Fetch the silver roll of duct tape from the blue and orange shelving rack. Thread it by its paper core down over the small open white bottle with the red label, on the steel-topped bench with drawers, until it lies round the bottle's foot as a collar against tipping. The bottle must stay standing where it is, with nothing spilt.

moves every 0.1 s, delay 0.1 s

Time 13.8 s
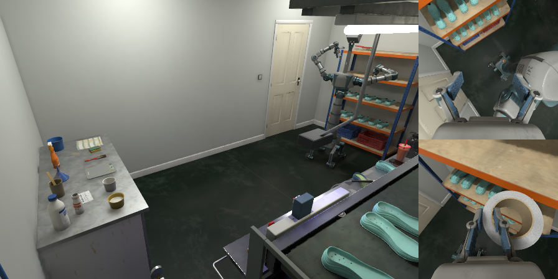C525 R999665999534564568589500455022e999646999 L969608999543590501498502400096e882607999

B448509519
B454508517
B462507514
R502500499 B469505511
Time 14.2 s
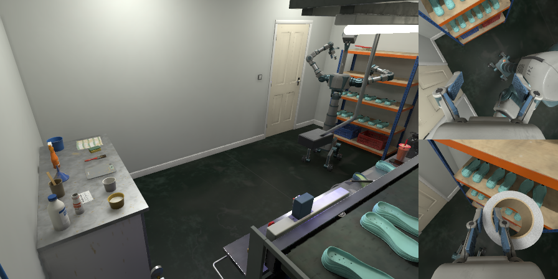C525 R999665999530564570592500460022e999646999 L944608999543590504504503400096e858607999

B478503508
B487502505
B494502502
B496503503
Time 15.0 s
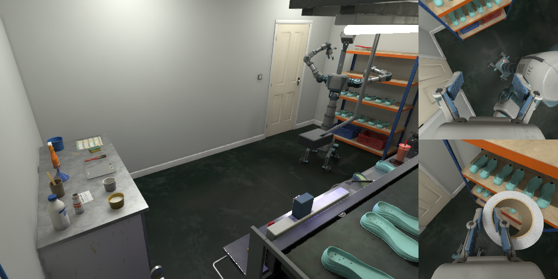C525 R999667999526565572594501465022e999646999 L932608999542591506509503400096e842607999

B472521527
B467524531
B462526535
B458528539
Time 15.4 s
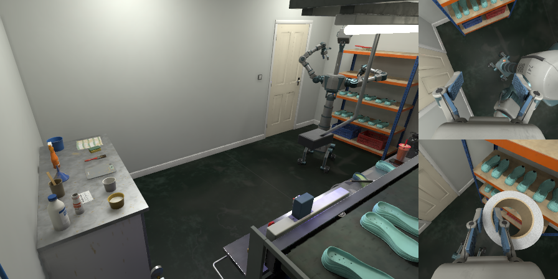C525 R999666999521564574596500472022e999645999 L909608999542590509516503401096e821608999

B454531542
B451534545
B448536548
B446537550
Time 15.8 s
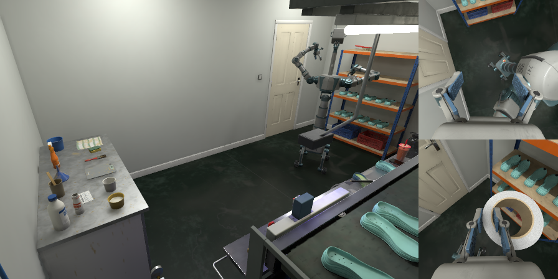C525 R999666999511564576599500485022e999646999 L878608999540590515529503404096e791607999

B444539552
B442540554
B440540555
B440540555
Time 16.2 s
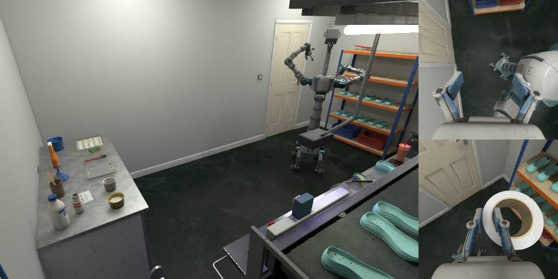C525 R965666999499565576600500501022e999646999 L840608999538590521544502410096e757607999

B440541555
B441541555
B441540554
B443539552
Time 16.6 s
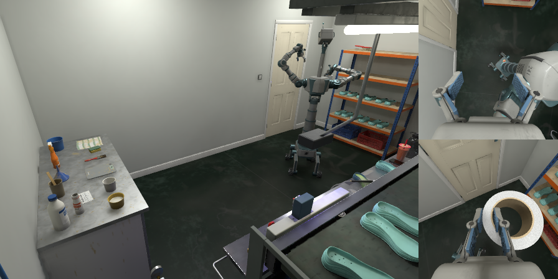C525 R920666999487564575598500517022e979646999 L803608999534590527558502419096e728607999

B445538551
B447536549
B450534546
B454532543
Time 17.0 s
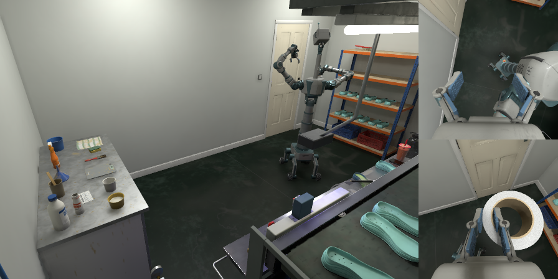C525 R879665999475564572595500532022e954646999 L774608999529590532570502429096e707607999

B457530540
B461527536
B466525532
B470522528
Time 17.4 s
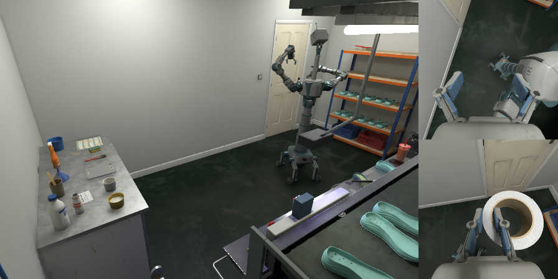C525 R849665999466564569590500544022e934646999 L755608999525590535578502438096e695607979

B475518524
B480514519
B485511514
B491507509
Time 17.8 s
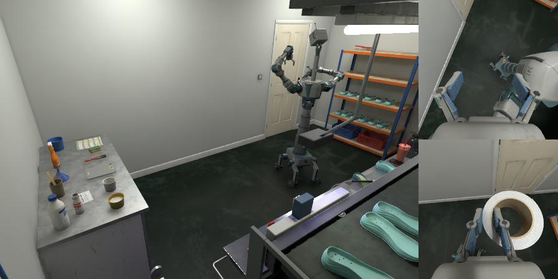C525 R832665999461564566586500550022e923646999 L744608999522590537583502444096e689607958

B496503504
B499503503
B501507506
B502514511
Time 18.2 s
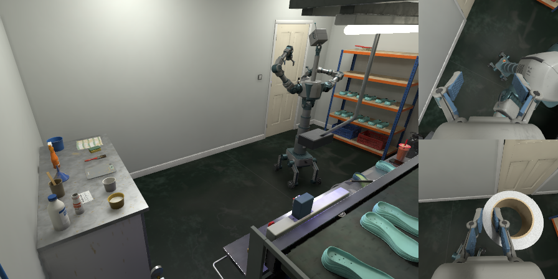C525 R828666999460564565585500552022e920646999 L743608999521590537584503446096e688607952

B502522516
B502529521
B502535526
B502540531
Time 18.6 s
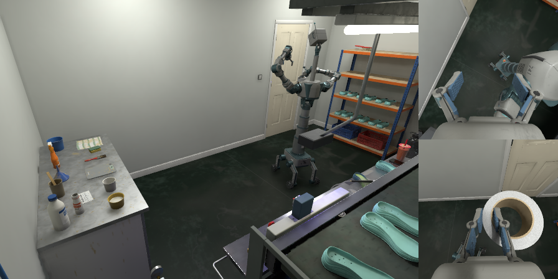C525 R815666999456564563583501556022e907645999 L735607999519591538586503450096e680608945

B502545536
B502549540
B502553543
B502558546
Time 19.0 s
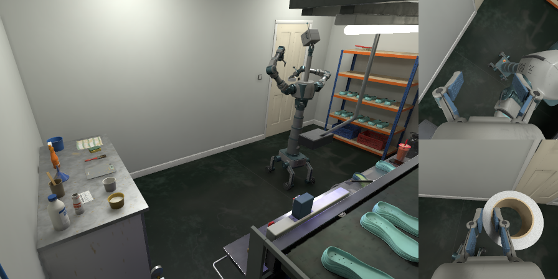C525 R777666999450564558576500565022e878645999 L708608999516590540591502459096e664608928

B502562549
B502566552
B502569554
B502571555
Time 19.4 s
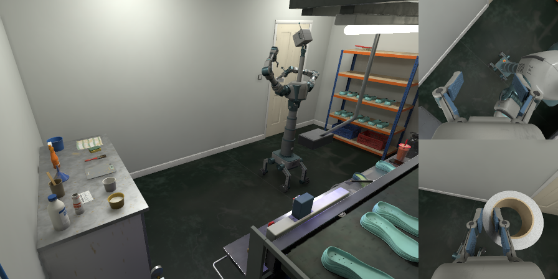C525 R731666999442564550566501575022e839645999 L680608985509590542596503473096e646608902

B502572556
B501572557
B501572557
B502571557
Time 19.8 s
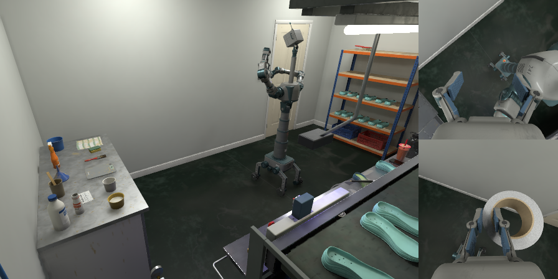C525 R678666999435565540552500585022e792645999 L648608956502590543599502490096e631608869

B502570556
B502568554
B502566552
B502564550
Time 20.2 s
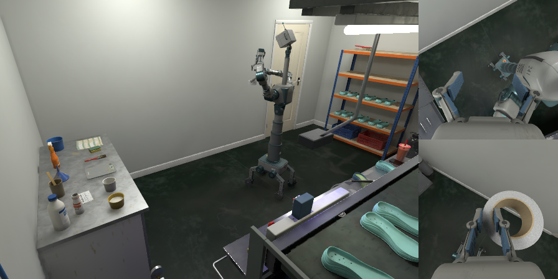C525 R631666999429564528537500593022e748646999 L624608923495590543600502507096e621607835

B502561547
B502556544
B502551541
B502546537
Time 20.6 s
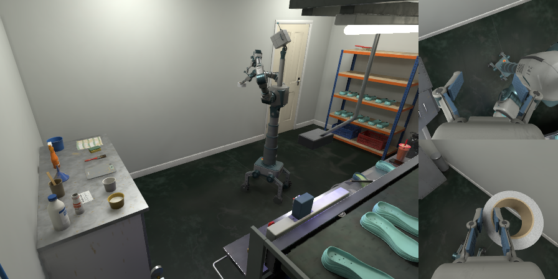C525 R595666999426565517523500597022e712646999 L607608890489590542598502521096e618607804

B502541532
B501535528
B501529523
B501523518
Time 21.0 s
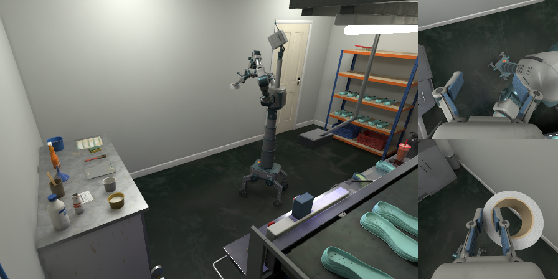C525 R573666997424564510513500599022e688646999 L599608867485590540595502531096e618607783

B501517513
B501510508
B501504504
B503502503
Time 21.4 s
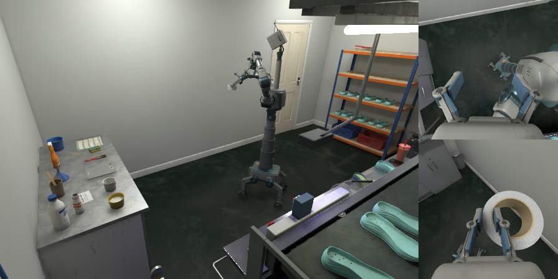C525 R565665986424564507509500600022e679646999 L596608857483590540594502535096e619606774

B508505507
B513510512
B518515517
B523519522
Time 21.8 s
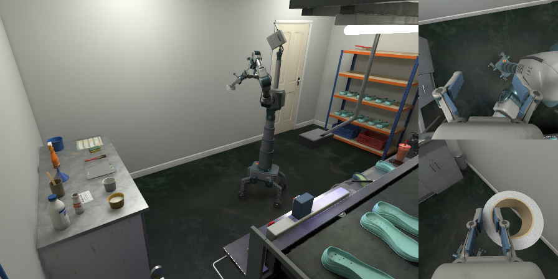C525 R560666985423564504506501600022e671646999 L595607858481590538593503537096e617607772

B528522527
B532525531
B536529535
B540531539
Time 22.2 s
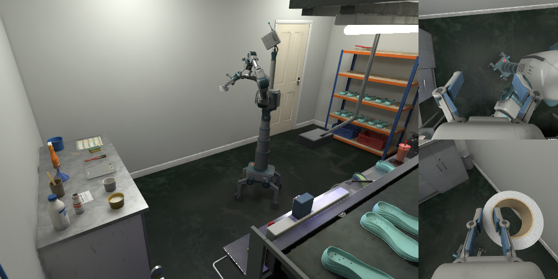C525 R537666971423564498498500600022e645645999 L581608846479590537589503545096e611608763

B543534542
B546537545
B549540548
B551542550
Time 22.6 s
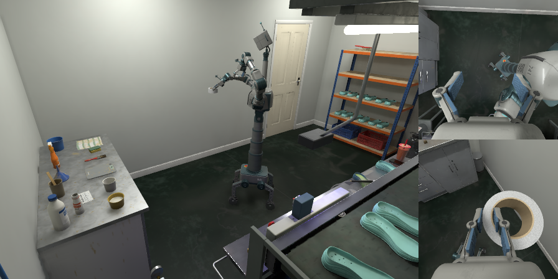C525 R503666947424564489486501599022e605645999 L563608829474590534583503556096e604608750

B553544552
B554545554
B555545555
B556546555
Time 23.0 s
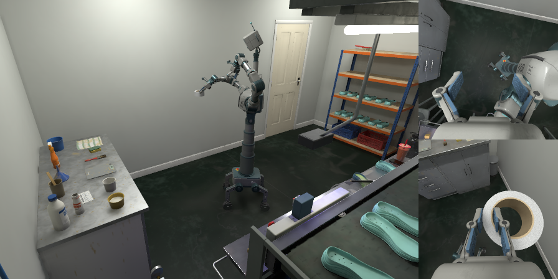C525 R466666910427564477470500595022e559645981 L544608803469590530573503568096e597608732

B556546555
B555546555
B554545554
B553544552
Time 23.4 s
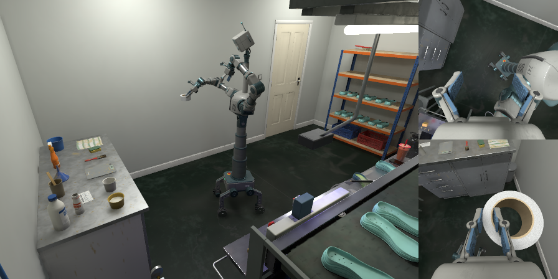C525 R434666866432564465454500589022e513645951 L528608773465590524561503579096e593607712

B552542551
B549540549
B546538546
B544535543
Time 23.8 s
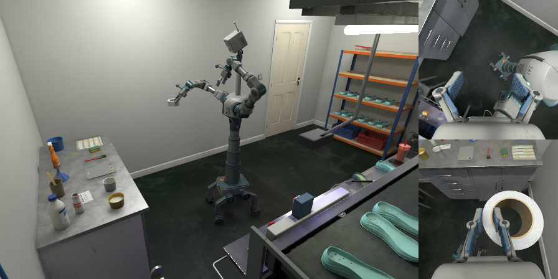C525 R411666820438565455441500581022e476646917 L519608743461590518548502588096e592607694

B541532540
B536529536
B532526531
B528523527
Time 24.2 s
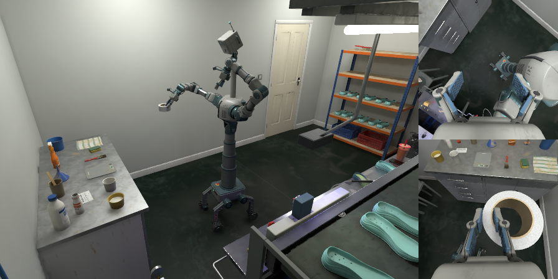C525 R398666782444565448432500573022e451646887 L515608719459590514536502593096e593607679

B524519523
B519515519
B514511514
B509507508
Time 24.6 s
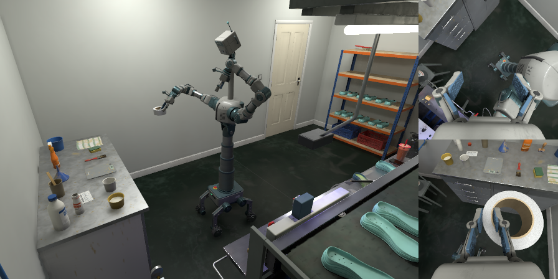C525 R393666758448565444427500568022e438646867 L514608704458590511529502596096e595607670

B504502503
hold
hold
hold
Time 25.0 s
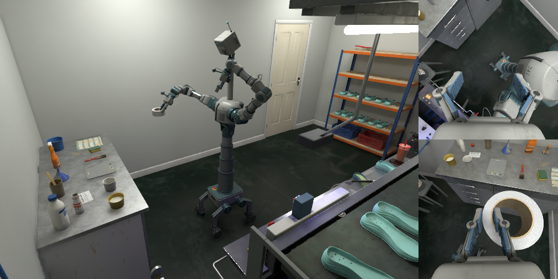C525 R392666754449564443425500567022e436646863 L514608701458590510528502596096e595607669

hold
hold
hold
hold
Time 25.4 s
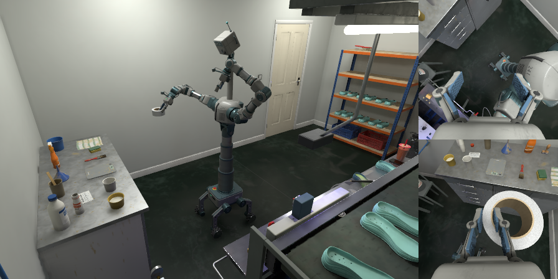C525 R392666755449564443426500567022e435646863 L513608702458590510528503596096e595607669

hold
hold
hold
B502502500
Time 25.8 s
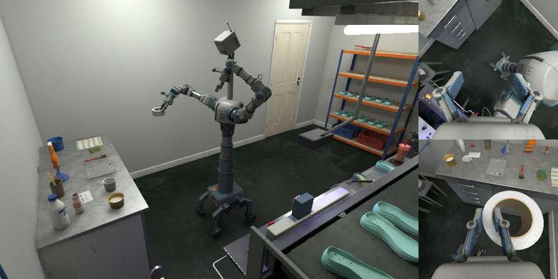C525 R392666754449564443426500567022e435646863 L514608702458590510528503596096e595607669

B507505500
B513509501
B518513501
B523517501
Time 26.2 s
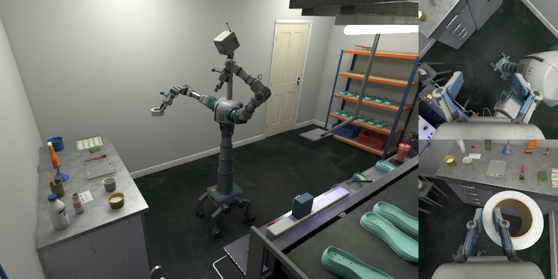C525 R390666751449564442425501567022e434646859 L512607699458590509528503596096e593607665

B529520502
B534523502
B538526502
B542529502
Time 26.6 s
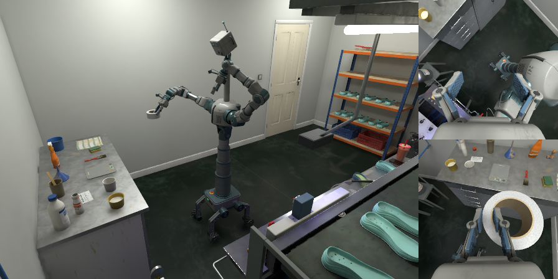C525 R383666735449564442425500566022e427645845 L505608683458590509527503596096e588608652

B545531503
B549534503
B552536503
B554538503
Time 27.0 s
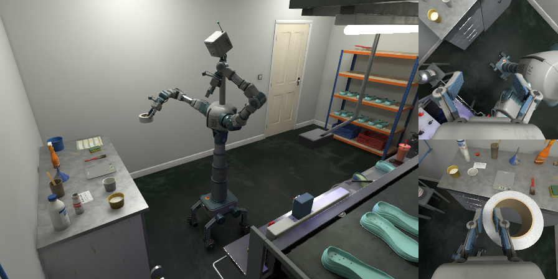C525 R373666711450564442425500566022e416645823 L495608661458590509527503596096e578607631

B556539503
B558541503
B559541503
B559542503
